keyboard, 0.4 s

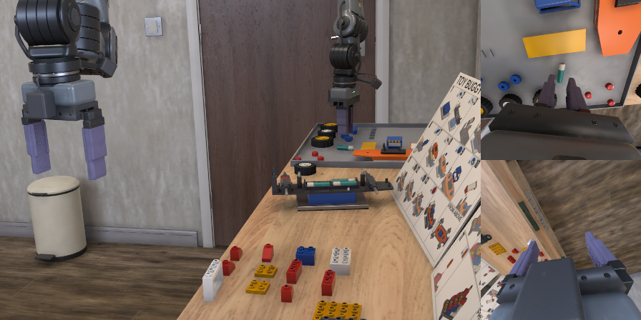R -259 223 859, 0 100 0, -89 0 46, 94. L 280 380 1734, 0 100 0, -54 0 -84, 25. Base. Camera 1207, -1 25 97, 100 5 0

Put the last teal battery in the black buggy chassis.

L> d1 f21 q2
